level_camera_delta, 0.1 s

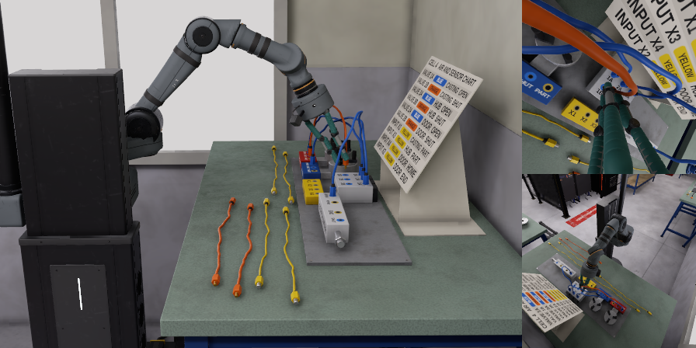R 217 475 1718, 48 88 -3, 88 -48 0, 18. Base. Camera 1444, 0 29 96, 100 1 0

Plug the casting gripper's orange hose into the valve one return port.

R499509499502500499482 B500500500
